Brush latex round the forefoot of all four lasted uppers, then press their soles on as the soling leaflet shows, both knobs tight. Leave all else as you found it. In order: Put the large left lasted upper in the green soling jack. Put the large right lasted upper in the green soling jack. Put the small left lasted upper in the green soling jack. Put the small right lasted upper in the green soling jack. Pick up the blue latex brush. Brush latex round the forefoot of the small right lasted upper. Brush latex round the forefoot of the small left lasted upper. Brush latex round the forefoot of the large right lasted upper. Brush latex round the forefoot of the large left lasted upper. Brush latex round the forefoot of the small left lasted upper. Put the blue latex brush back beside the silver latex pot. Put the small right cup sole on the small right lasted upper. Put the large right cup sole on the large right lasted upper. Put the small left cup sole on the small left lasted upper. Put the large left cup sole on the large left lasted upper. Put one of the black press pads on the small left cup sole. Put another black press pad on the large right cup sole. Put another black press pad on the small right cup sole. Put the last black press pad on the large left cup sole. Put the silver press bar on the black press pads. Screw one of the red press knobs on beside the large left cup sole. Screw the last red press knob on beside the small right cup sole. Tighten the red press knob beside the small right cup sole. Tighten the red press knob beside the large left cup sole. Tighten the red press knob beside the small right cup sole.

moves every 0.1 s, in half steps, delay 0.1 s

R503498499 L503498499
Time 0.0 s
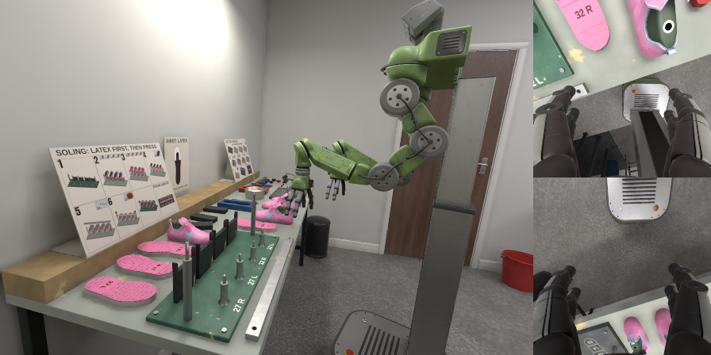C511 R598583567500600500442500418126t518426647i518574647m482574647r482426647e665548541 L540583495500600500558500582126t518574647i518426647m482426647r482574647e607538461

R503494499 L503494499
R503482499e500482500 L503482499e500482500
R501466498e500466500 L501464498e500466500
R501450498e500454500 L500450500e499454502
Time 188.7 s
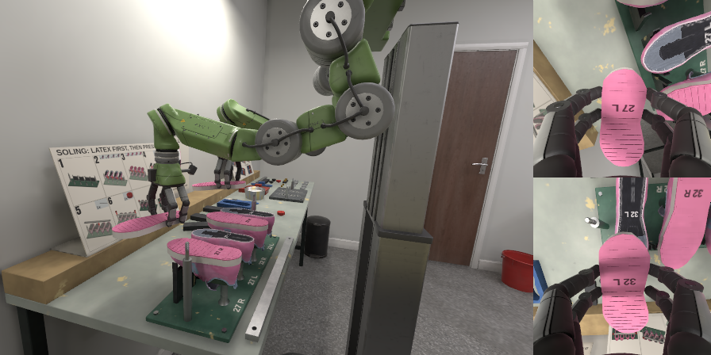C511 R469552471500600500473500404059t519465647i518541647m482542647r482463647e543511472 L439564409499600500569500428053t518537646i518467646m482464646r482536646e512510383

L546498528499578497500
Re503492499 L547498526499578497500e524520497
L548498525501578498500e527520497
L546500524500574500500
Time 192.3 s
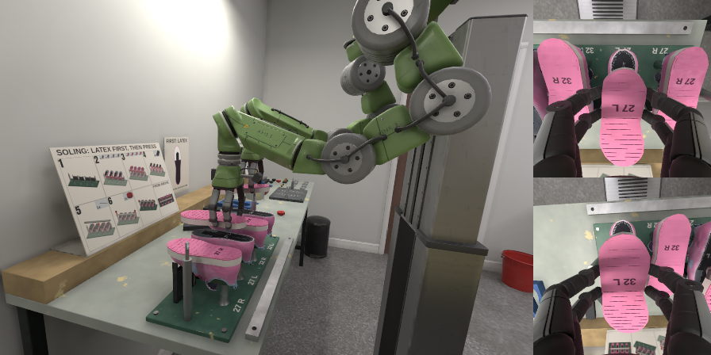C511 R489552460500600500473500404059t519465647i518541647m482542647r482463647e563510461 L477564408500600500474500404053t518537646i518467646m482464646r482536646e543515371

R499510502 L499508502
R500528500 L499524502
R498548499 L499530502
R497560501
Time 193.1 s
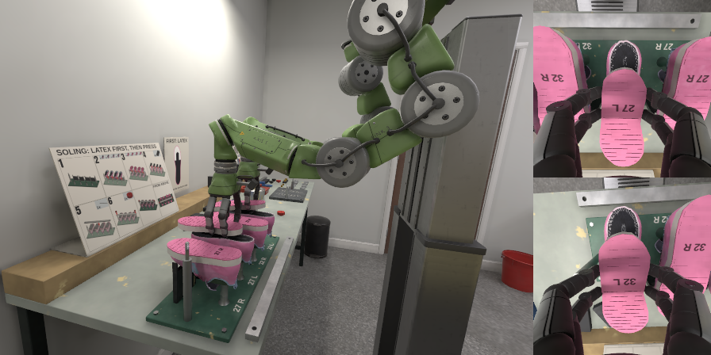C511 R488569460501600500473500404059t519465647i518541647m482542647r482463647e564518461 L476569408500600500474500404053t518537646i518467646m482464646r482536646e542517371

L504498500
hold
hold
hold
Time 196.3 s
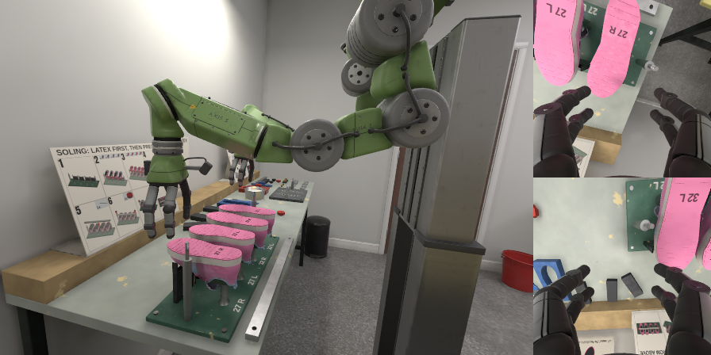C511 R482554498492600501472499404090t519447647i518553647m482553647r482448647e555514470 L448557371501600501507501400089t518552647i518448647m482448646r482552647e522509367

R558550622501498494500 L415540423498478503500
R544558623501498494500 L425538433498482503500
R525558628501498494500 L444528448498486503500
R509556631501500494500 L462518465498490503500
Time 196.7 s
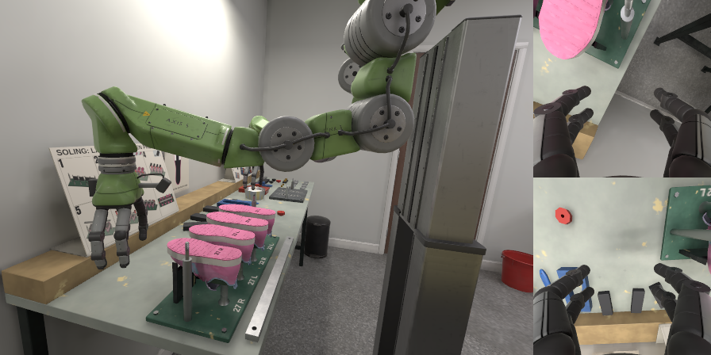C511 R490565524496600500473499404090t519447647i518553647m482553647r482448647e554518479 L432564357501600501521500402089t518552647i518448647m482448646r482552647e508508362

R501550626501500494500 L482508483
R496544614502498497500
R496534589503498499500
R498524561503500499500
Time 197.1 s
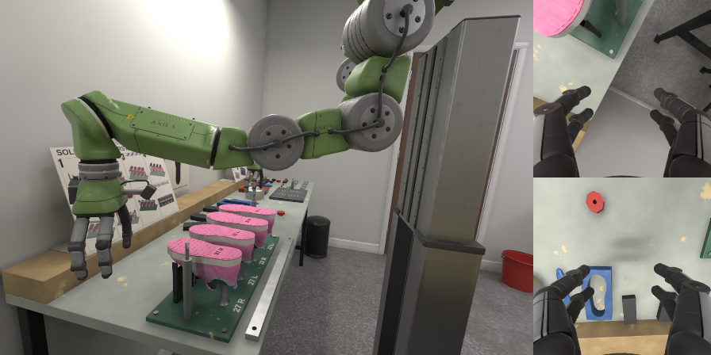C511 R489575547500600499474499403090t519447647i518553647m482553647r482448647e544516493 L429565355500600500523500403089t518552647i518448647m482448646r482552647e506508362

R501512530
hold
hold
hold
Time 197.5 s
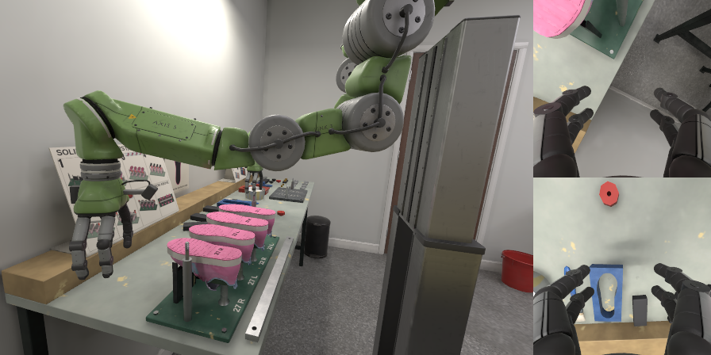C511 R489576551500600499474499403090t519447647i518553647m482553647r482448647e543515496 L429565355500600500523500403089t518552647i518448647m482448646r482552647e506509362

hold
hold
hold
L504500500
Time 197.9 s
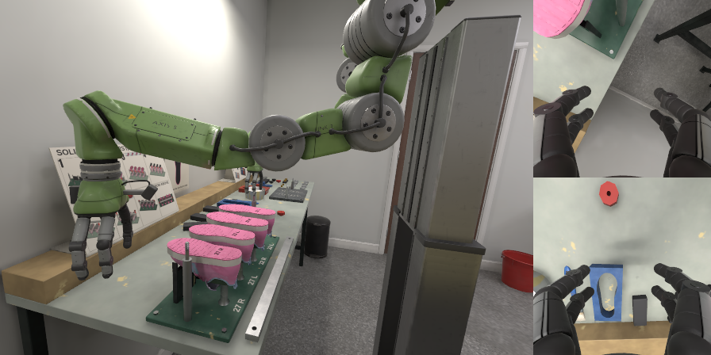C511 R489576551500600500474500403090t519447647i518553647m482553647r482448647e543515496 L429565355500600500523500403089t518552647i518448647m482448646r482552647e506509362

hold
hold
hold
L501498498 B500499500
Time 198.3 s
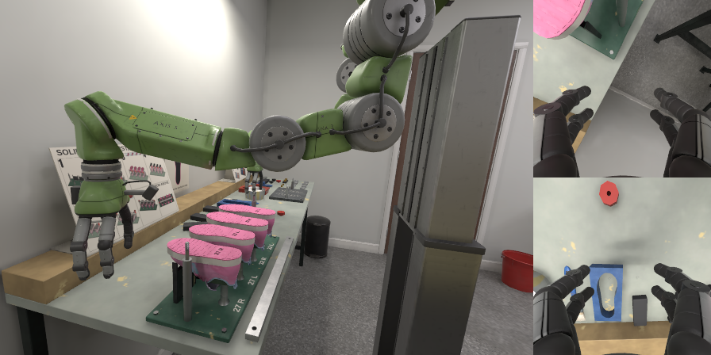C511 R489576551500600500474500403090t519447647i518553647m482553647r482448647e543515496 L430565355500600500523500403089t518552647i518448647m482448646r482552647e507509362

B501494500
B502487500
B504480500
B506473500
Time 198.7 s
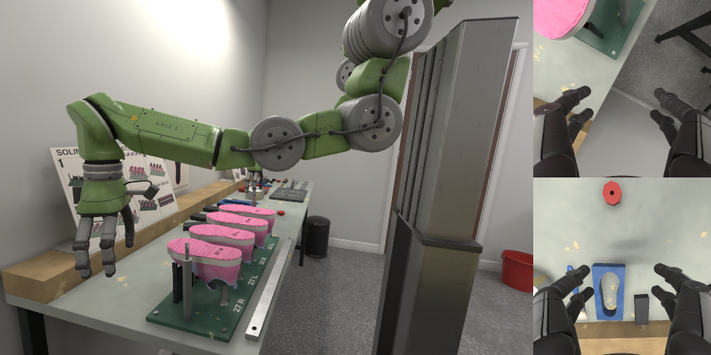C511 R489576554500600500474500403090t519447647i518553647m482553647r482448647e543515500 L430566358500600500523500403089t518552647i518448647m482448646r482552647e507509366

B508467500
B509460500
B510455500
B511450500
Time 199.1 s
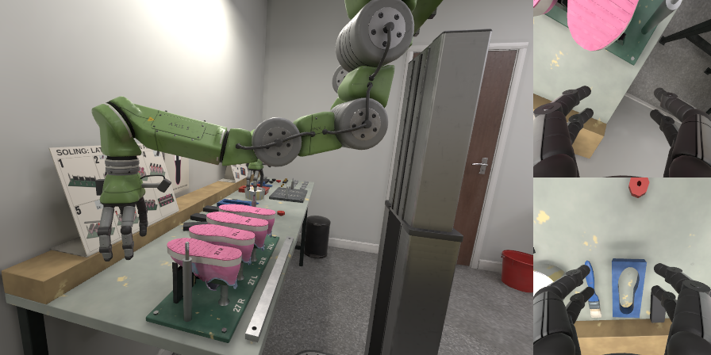C511 R490576571500600500474500404090t519447647i518553647m482553647r482448647e544515516 L430565375500600500523500403089t518552647i518448647m482448646r482552647e507509382

B512446500
B513441500
B514438500
B515435500
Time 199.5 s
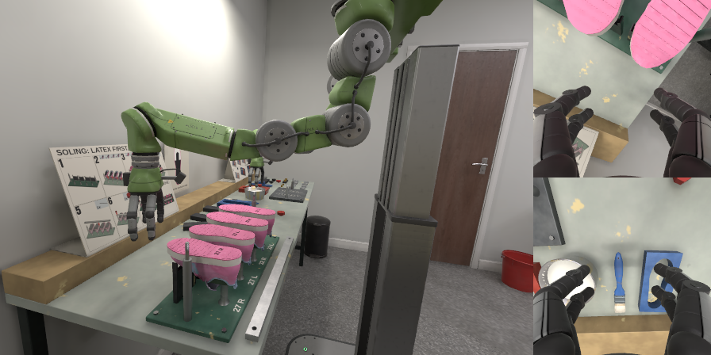C511 R491576595500600500474500403090t519447647i518553647m482553647r482448647e545515540 L431565399500600500523500403089t518552647i518448647m482448646r482552647e508509406

B515434500
B516432500
B516432500
B515432500
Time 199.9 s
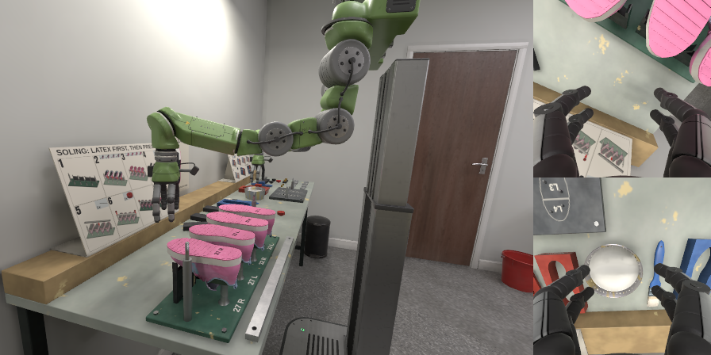C511 R491576624500600500474500403090t519447647i518553647m482553647r482448647e545515569 L431565428500600500523500403089t518552647i518448647m482448646r482552647e508509435

B515433500
B515434500
B514436500
B513440500
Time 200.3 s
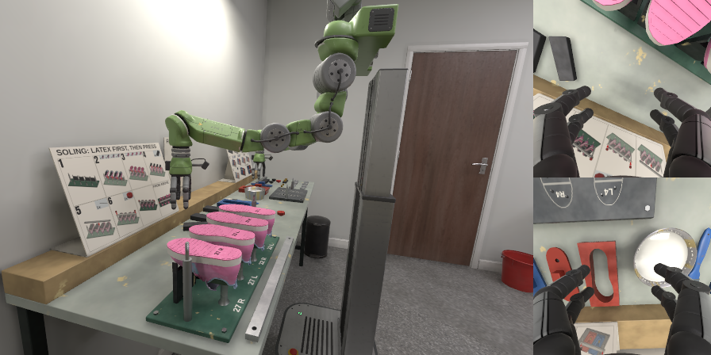C511 R492576652500600500474500403090t519447647i518553647m482553647r482448647e546515597 L432565456500600500523500403089t518552647i518448647m482448646r482552647e509509463

B513444499
B512448499
B510453500
B509459501
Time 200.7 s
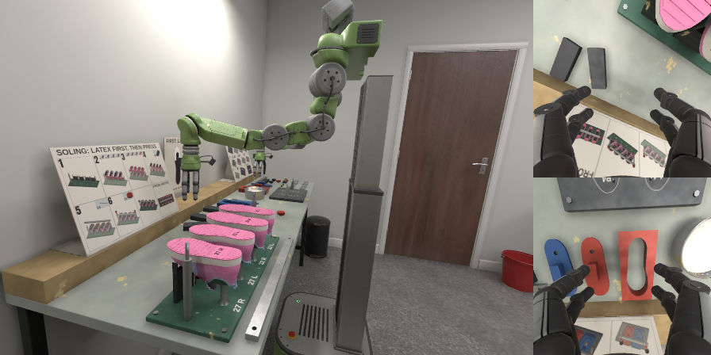C511 R493577675500600499474500404090t519447647i518553647m482553647r482448647e547515619 L433565479500600500523500403089t518552647i518448647m482448646r482552647e510509485

B508465500
B507471500
B505478500
B504485500
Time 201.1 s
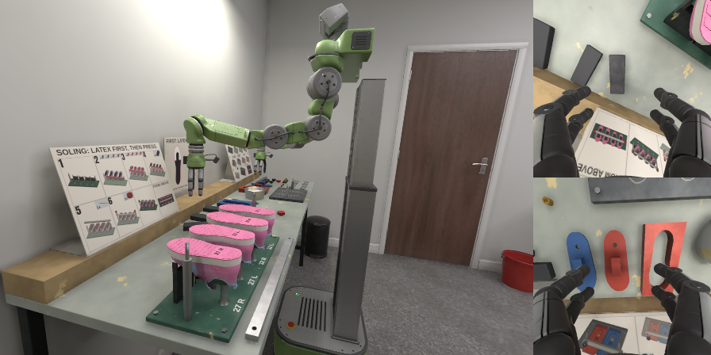C511 R493576687500600500474500403090t519447647i518553647m482553647r482448647e547515631 L433565491500600500523500403089t518552647i518448647m482448646r482552647e510509498

B502492500
hold
hold
hold
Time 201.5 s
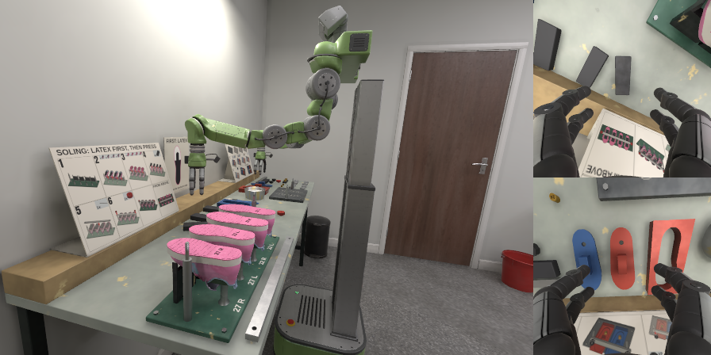C511 R493576689500600500474500403090t519447647i518553647m482553647r482448647e547515634 L433565493500600500523500403089t518552647i518448647m482448646r482552647e510509500

hold
hold
hold
L503524502t500492500i500505500m500506500r500495500
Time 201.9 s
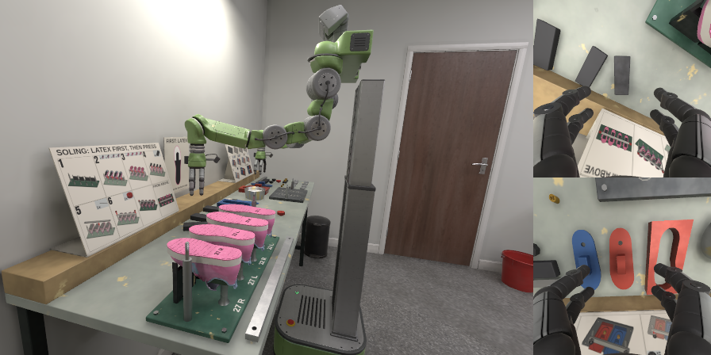C511 R493576689500600500474500404090t519447647i518553647m482553647r482448647e547515634 L433565493500600500523500403089t518552647i518448647m482448646r482552647e510509500

L504552500
L505578498t500494500i500505500r500495500
L504588497t500499500i500505500m500505500r500495500
L504596500i500505500m500506500r500495500
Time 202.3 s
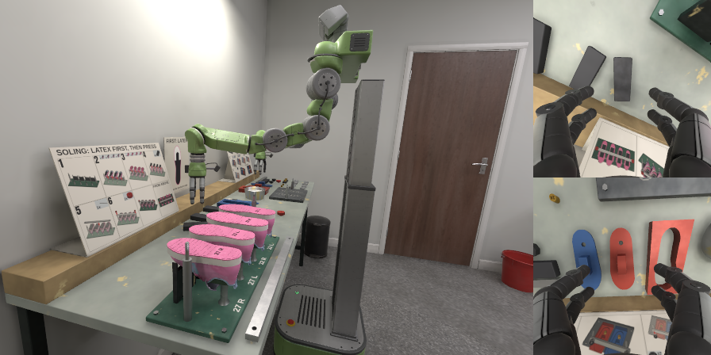C511 R493576689500600500474500403090t519447647i518553647m482553647r482448647e547515634 L434579493501600500523500403076t518545647i518453647m482454646r482547646e510514500

L504596500499498502500i500505500r500495500
L503590502t500498500i500505500m500505500r500495500
L504582500t500496500i500505500m500505500r500495500
L503564499t500495500i500505500m500505500r500495500
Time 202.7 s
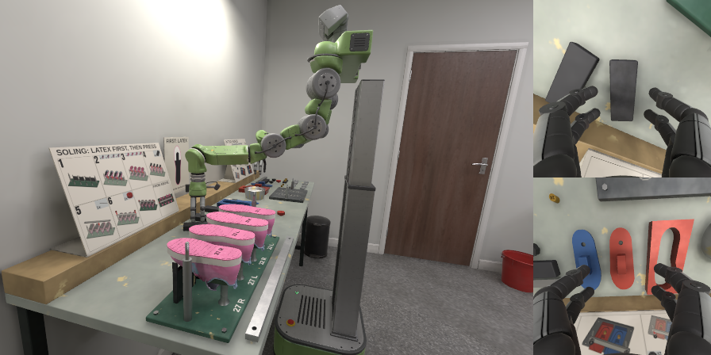C511 R493576689500600500474500403090t519447647i518553647m482553647r482448647e547515634 L434598494501600500523499403069t518544647i518459647m482460646r482541646e509518500

L501546498t500495500i500505500m500505500r500495500
L501522498t500495500i500505500m500505500r500495500
Lt500495500i500505500m500505500r500495500
Lt500495500i500505500m500505500r500495500
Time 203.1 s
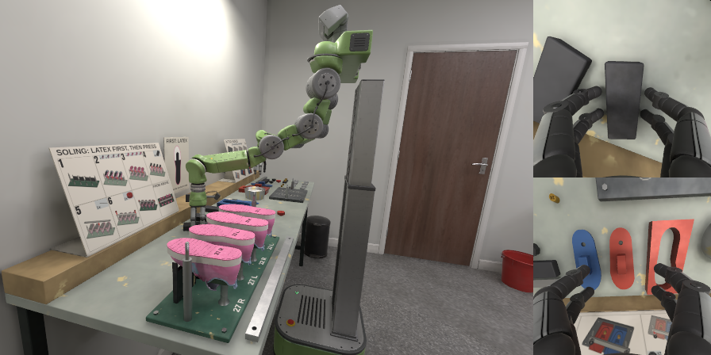C511 R493576689500600500474500403090t519447647i518553647m482553647r482448647e547515634 L434605493500600500523499403057t518537647i518465647m482466646r482535647e508519500

Lt500495500i500505500m500505500r500495500
Lt500495500i500505500m500505500r500495500
Lt500495500i500505500m500505500r500495500
Lt500495500i500505500m500505500r500499500
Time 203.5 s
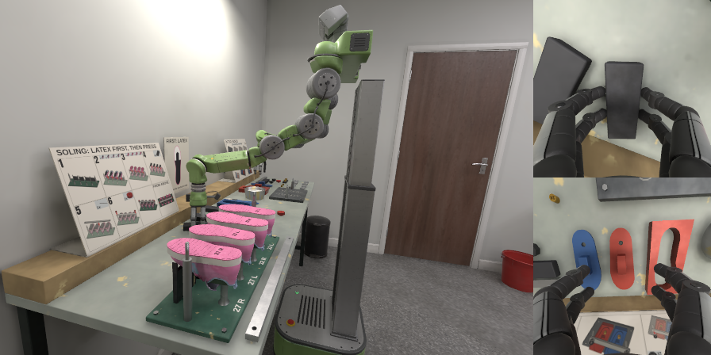C511 R493576689500600500474500403090t519447647i518553647m482553647r482448647e547515634 L434605493500600499523499403045t518531647i518470647m482471647r482531647e508519500

Lt500495500i500505500m500499500r500501500
Lt500497499i500505499m500505499r500494499
Lt500492498i500512497m500513497r500486497
Lt500486496i500520494m500521494r500478494
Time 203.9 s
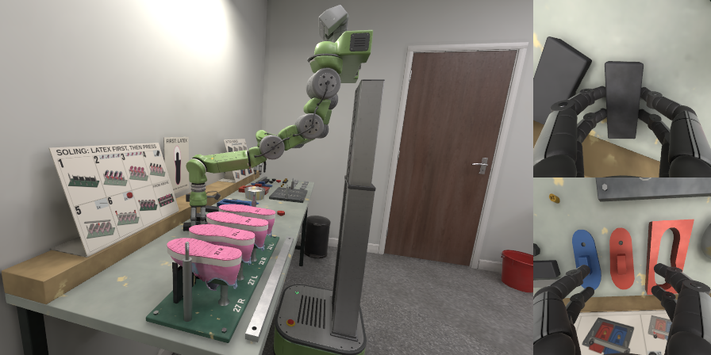C511 R493576689500600500474500403090t519447647i518553647m482553647r482448647e547515634 L434605493500600499523500403042t518530647i518472647m482472647r482530647e508519500

Lt500485496i500521494m500521494r500478494
Lt500486496
Lr500479494
hold
